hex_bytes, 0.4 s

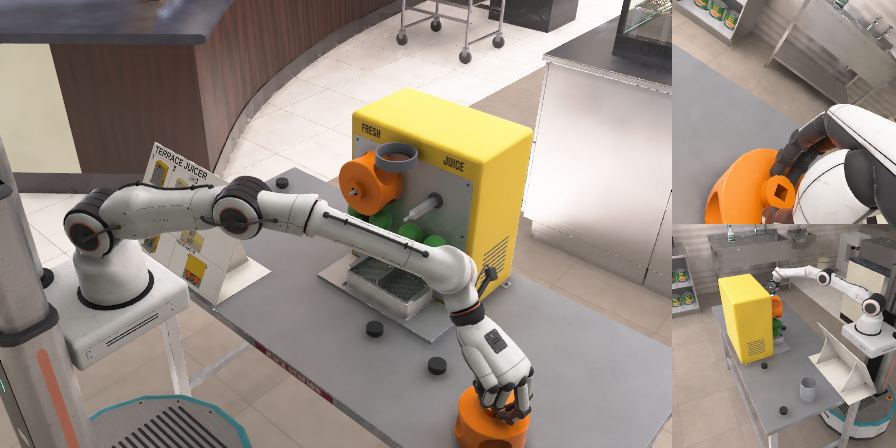R 303 1037 909, -1 100 0, 65 0 -76, 34, tips 21 35 176, 34 89 178, 8 91 177, -14 58 85, -30 57 76. Base. Camera 1135, -1 56 83, 100 1 0

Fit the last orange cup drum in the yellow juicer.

7FB7E46E583582981BDBC8008008008008008008008008007F280D7D67FF8097E8800800800
